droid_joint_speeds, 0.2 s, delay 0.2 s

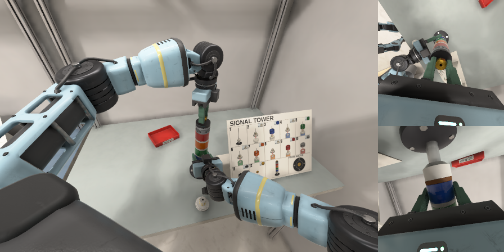R joints 84 -3 -108 71 -10 -41 100, 572 182 107, 76 56 -34, -59 80 -1, 55. L joints 116 27 -92 73 -82 96 137, 569 181 314, 0 0 -100, 100 3 0, 24. Torso joints 485. Base. Head 25 37. Camera 134 37 622, 72 33 -61, 42 -91 0

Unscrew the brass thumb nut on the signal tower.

[0.00, -0.01, 0.00, -0.01, 0.00, 0.00, 0.00, 0.59, -0.04, 0.01, 0.06, 0.01, -0.04, 0.03, -1.11, 0.66, 0.000, 0.000, 0.000, 0.00, 0.00, 0.00]
